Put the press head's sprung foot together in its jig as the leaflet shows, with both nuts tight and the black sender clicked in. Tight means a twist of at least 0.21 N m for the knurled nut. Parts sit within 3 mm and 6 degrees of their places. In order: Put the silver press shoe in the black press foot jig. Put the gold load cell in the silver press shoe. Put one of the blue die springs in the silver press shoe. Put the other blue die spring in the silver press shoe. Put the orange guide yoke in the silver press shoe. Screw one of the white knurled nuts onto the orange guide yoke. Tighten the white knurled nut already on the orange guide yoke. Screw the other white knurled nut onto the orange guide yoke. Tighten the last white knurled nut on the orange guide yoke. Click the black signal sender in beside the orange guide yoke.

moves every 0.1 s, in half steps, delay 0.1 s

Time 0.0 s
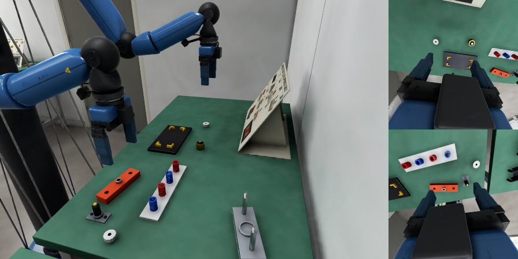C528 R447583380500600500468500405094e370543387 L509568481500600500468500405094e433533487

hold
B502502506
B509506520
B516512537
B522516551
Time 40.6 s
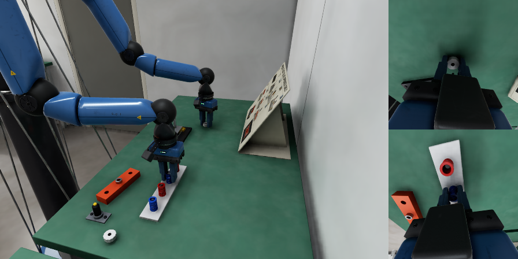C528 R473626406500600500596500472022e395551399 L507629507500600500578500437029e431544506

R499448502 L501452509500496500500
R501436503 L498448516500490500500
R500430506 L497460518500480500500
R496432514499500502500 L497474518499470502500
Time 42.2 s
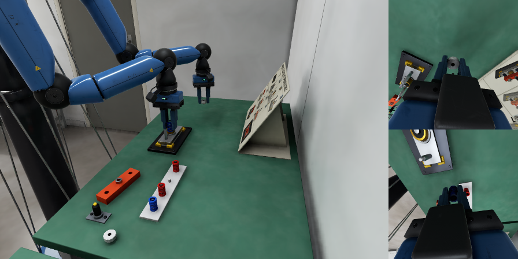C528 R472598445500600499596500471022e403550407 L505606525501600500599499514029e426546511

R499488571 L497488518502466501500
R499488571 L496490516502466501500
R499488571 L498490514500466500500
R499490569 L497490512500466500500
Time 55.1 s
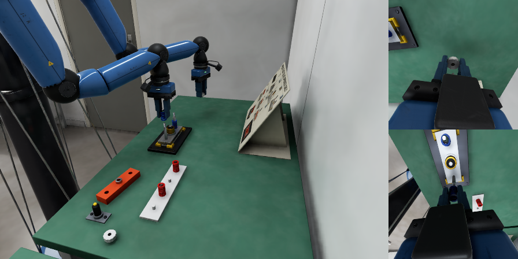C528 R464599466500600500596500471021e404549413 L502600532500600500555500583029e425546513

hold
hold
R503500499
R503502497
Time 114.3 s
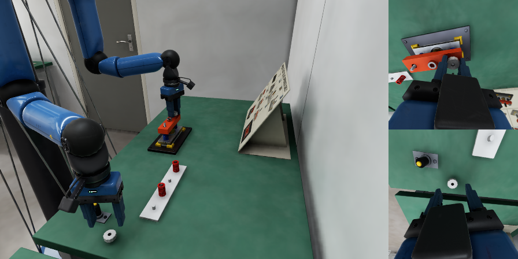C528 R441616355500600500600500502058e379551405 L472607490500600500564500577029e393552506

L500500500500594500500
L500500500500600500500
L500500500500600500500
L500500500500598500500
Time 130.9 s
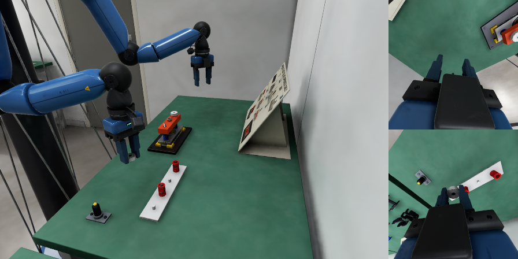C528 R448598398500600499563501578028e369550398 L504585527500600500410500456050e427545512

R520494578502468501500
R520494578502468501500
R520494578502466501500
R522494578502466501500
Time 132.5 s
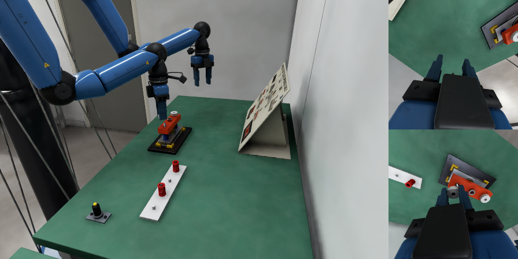C528 R463597462500600499467500595028e403549412 L504585527500600500410500456050e427545512

R500526506500496500500
R499516502
hold
hold
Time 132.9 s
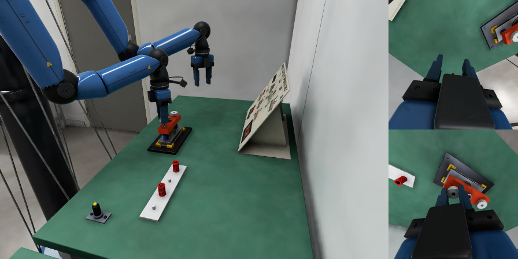C528 R463602465500600500459500591028e403549413 L504585527500600500410500456050e427545512

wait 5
R502498501
R504496502
R504496500
R504498500
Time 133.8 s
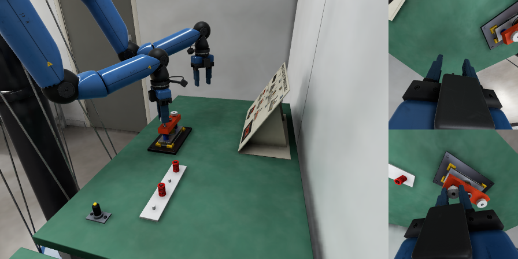C528 R464602465500600500459500591028e404549413 L504585527500600500410500456050e427545512

hold
hold
hold
R498502499
R499504497
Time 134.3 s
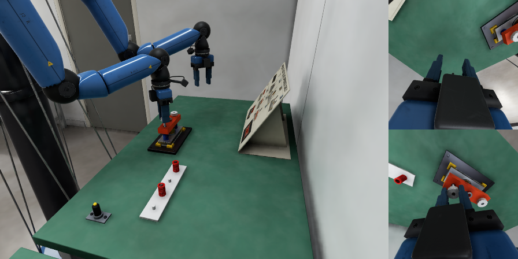C528 R464601465500600500459500591028e404549413 L504585527500600500410500456050e427545512

hold
R500504500
R500504500
R500504500
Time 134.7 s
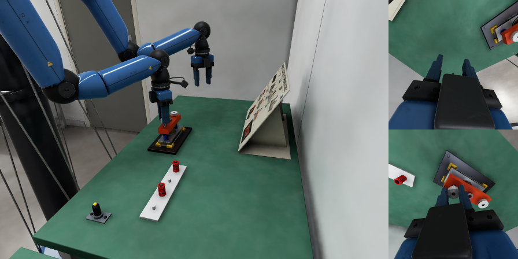C528 R464602465500600500459500591028e404549413 L504585527500600500410500456050e427545512

R500506500
R500506500
R500504500
hold
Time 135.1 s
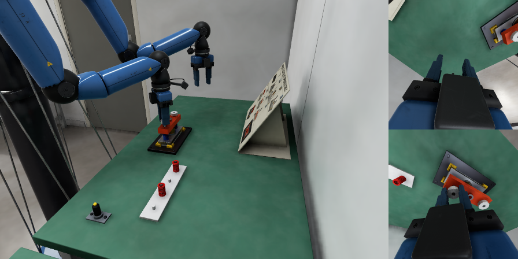C528 R464604465500600500459500591028e404549413 L504585527500600500410500456050e427545512

hold
hold
R499502502
R499504502
R500504500
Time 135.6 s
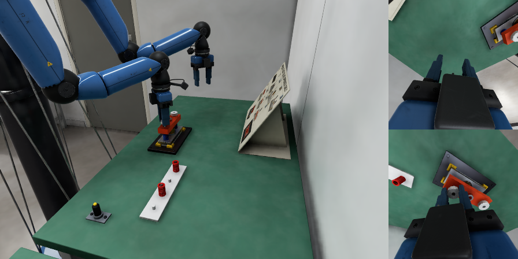C528 R464604465500600500459500591028e404549413 L504585527500600500410500456050e427545512

R500504500
R498504499
hold
R500500500
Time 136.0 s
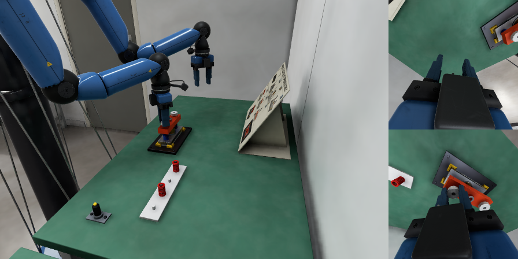C528 R464605465500600500459500591028e404549413 L504585527500600500410500456050e427545512

hold
hold
R500500500500522500500
R500500500500550500500
R499500502500574500500
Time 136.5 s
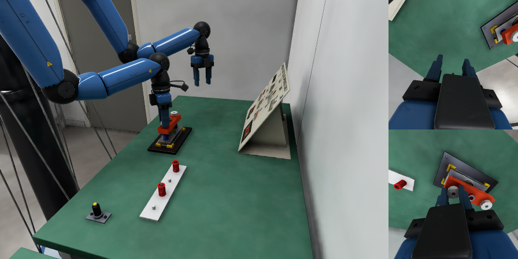C528 R464605465500600500470500596028e404549413 L504585527500600500410500456050e427545512

R499500502500590500500
R500500500500596500500
R500500500500598500500
R500500500500600500500
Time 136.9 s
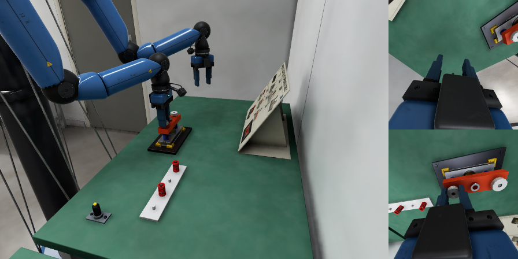C528 R464605465500600500529500596028e404549413 L504585527500600500410500456050e427545512

R500500500500600500500
R500500500500600500500
R500500500500598500500
R500500500500598500500
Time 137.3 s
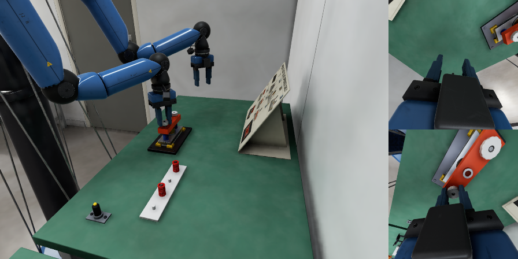C528 R464605465500600500592500540028e404549413 L504585527500600500410500456050e427545512

R500500500500600500500
R500500500500600500500
R500500500500598500500
R500500500500598500500
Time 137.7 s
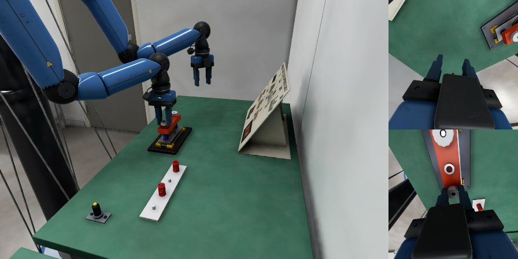C528 R464605465500600500594500465028e404549413 L504585527500600500410500456050e427545512

R500500500500600500500
R500500500500600500500
R499500502500598500500
R499500502500598500500
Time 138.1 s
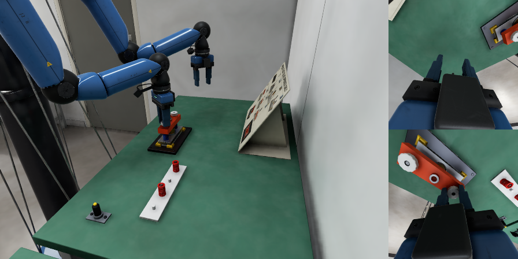C528 R464605465500600500544500410028e404549413 L504585527500600500410500456050e427545512

R500500500500600500500
R500500500500600500500
R499500502500598500500
R497500501500598500500
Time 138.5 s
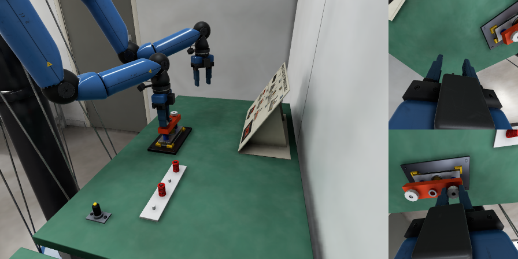C528 R464605465500600500469500405028e404549413 L504585527500600500410500456050e427545512

R497498501500598500500
R497498501500598500500
R497498501500600500500
R497498501500600500500
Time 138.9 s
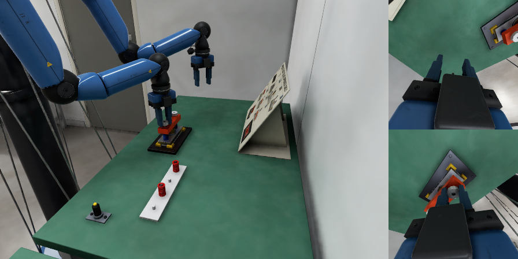C528 R464606465500600500412500452028e403549413 L504585527500600500410500456050e427545512

R497498501500600500500
R497498501500598500500
R497498501500594500500
R499498502500576500500
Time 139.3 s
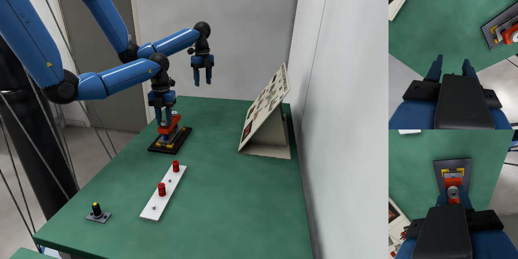C528 R464606465501600500403501526028e403549413 L504585527500600500410500456050e427545512

R499498502502552501500
R499498502502528501500
hold
hold
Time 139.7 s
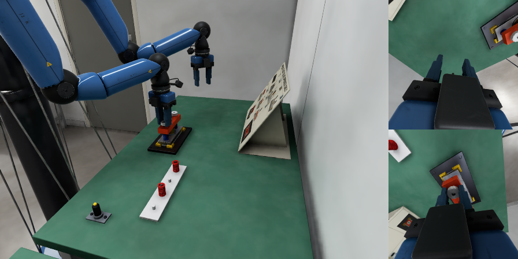C528 R464606465500600500417500556028e403549413 L504585527500600500410500456050e427545512

R499498502500500500515
R499498502500500500511
hold
hold
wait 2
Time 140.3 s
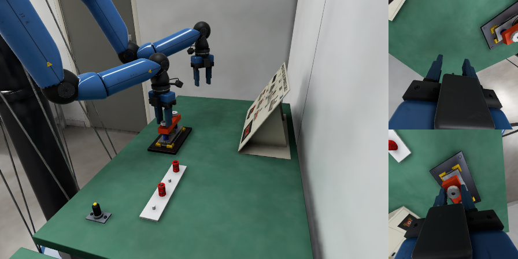C528 R464605465500600500418500557036e404549413 L504585527500600500410500456050e427545512

R498500499500496500500
R499500497500476500500
R499500497500452500500
R500500500500428500500
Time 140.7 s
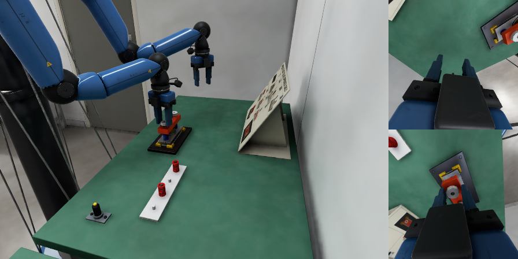C528 R464605465500600500413500550039e403549413 L504585527500600500410500456050e427545512

R500500500500410500500
R500500500500402500500
R500500500500400500500
R500500500500400500500
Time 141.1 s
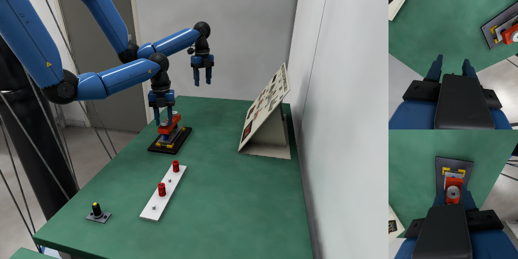C528 R464606465500600500401500488039e403549413 L504585527500600500410500456050e427545512

R500500500500400500500
R500500500500400500500
R500498500500400500500
R500498500500400500500
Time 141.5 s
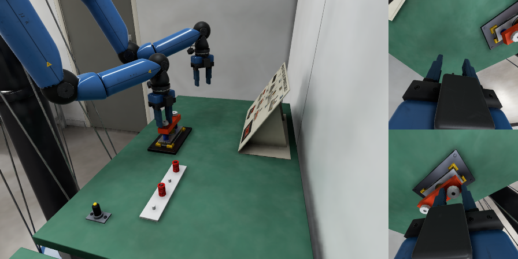C528 R464606465500600500438500422039e403549413 L504585527500600500410500456050e427545512

R499500502498398499500
R497500501498400499500
R498498499500400500500
R501498498499400502500
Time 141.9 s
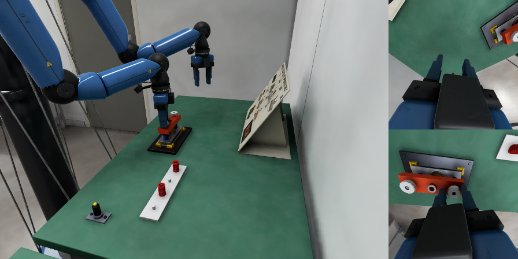C528 R464606465500600500501500400039e403549413 L504585527500600500410500456050e427545512

R503498499500400500500
R500500500500400500500
R500500500500400500500
R500498500500400500500
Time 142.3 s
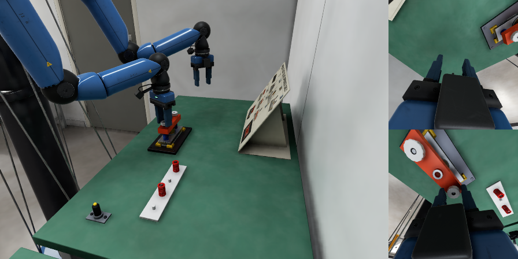C528 R464605465500600500577500436039e404549413 L504585527500600500410500456050e427545512

R500498500500400500500
R499500502500400500500
R499500502500400500500
R500498500500400500500
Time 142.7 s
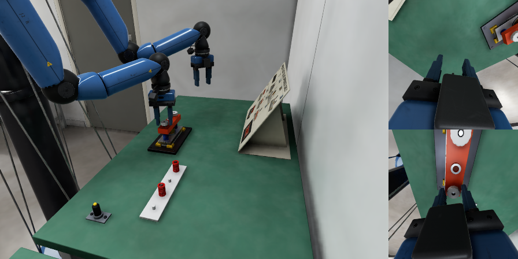C528 R464605465500600500600500508039e404549413 L504585527500600500410500456050e427545512

R500498500500400500500
R500500500500400500500
R498500499500400500500
R498500499501400498500
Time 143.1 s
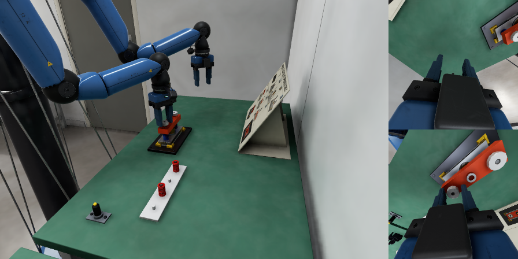C528 R464605465500600500565500576039e404549413 L504585527500600500410500456050e427545512

R498500499501398498500
R500500500500400500500
R500500500500406500500
R500500500500432500500
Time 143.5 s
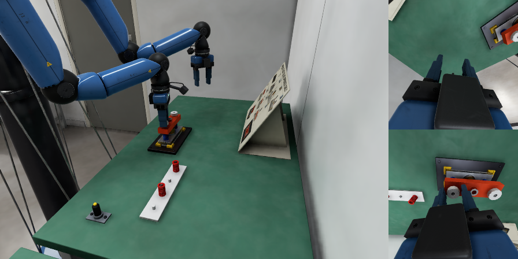C528 R464605465500600500493500600039e404549413 L504585527500600500410500456050e427545512

R500500500500460500500
R500500500500482500500
hold
hold
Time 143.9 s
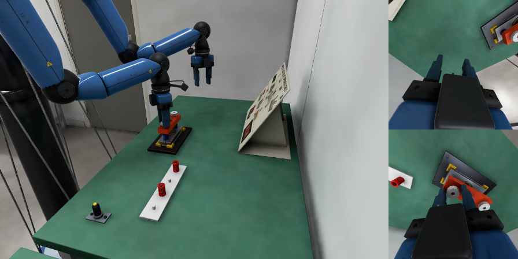C528 R464605465500600500459500591039e404549413 L504585527500600500410500456050e427545512

R500500500500500500461
hold
hold
hold
hold
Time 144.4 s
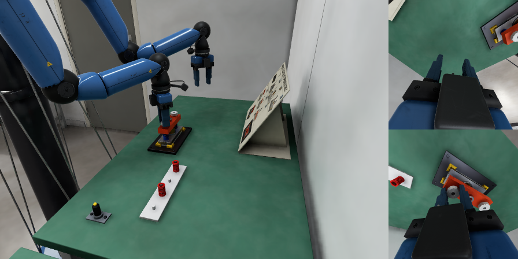C528 R464606465500600500458500591030e404549413 L504585527500600500410500456050e427545512

hold
R499498502500504500500
R500498500500524500500
R498498499500548500500
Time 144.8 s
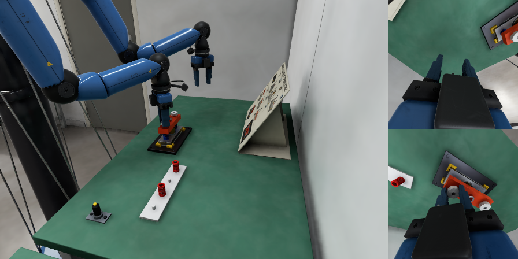C528 R464606465500600500460500591029e404549413 L504585527500600500410500456050e427545512

R497498501500572500500
R497500501500590500500
R497500501500598500500
R497500501500600500500
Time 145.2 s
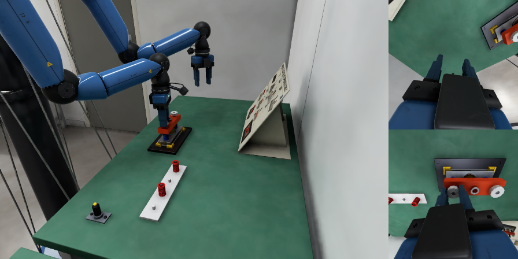C528 R464606465500600500511500599029e404549413 L504585527500600500410500456050e427545512

R497498501500600500500
R497498501500600500500
R499498502500600500500
R499498502500600500500
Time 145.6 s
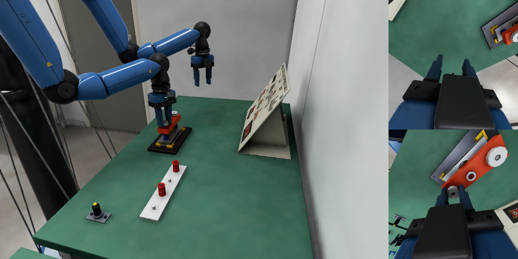C528 R464606465500600500583500556029e403549413 L504585527500600500410500456050e427545512

R499498502500600500500
R497496501500600500500
R498496499500600500500
R500496500500600500500
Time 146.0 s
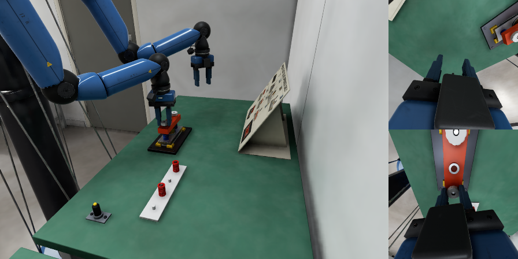C528 R464606465500600500599500483029e403549413 L504585527500600500410500456050e427545512

R499496502500600500500
R497496501500598500500
R497498501500600500500
R499498502500600500500
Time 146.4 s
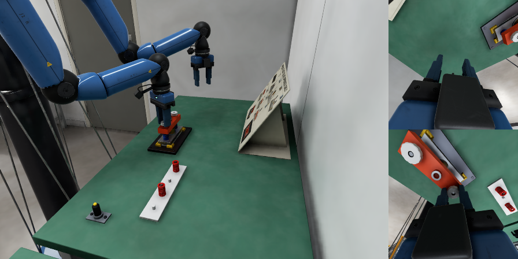C528 R464606465500600500559500419029e403549413 L504585527500600500410500456050e427545512

R497498501500600500500
R497498501500600500500
R497498501500600500500
R499498502500600500500
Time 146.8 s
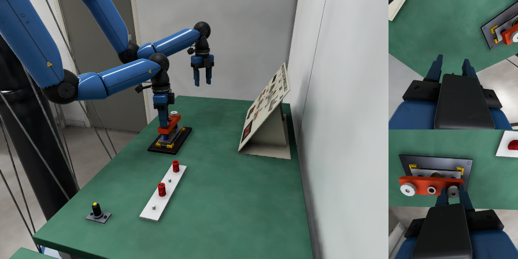C528 R464606465500600500486500401029e403549413 L504585527500600500410500456050e427545512

R498498499500598500500
R498496499500598500500
R498496499500600500500
R498496499500600500500
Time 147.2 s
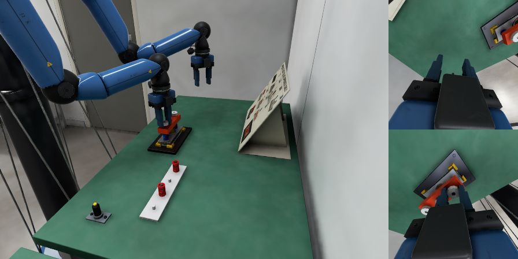C528 R464606465500600500427500431029e404549413 L504585527500600500410500456050e427545512

R498496499500600500500
R498496499500600500500
R497496501500600500500
R497498501500596500500
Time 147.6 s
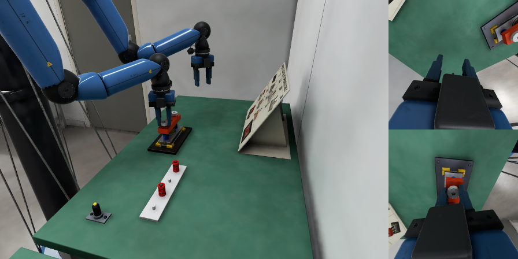C528 R464606465500600500401500511029e404549413 L504585527500600500410500456050e427545512

R497498501500572500500
R497498501500546500500
R497498501500522500500
hold
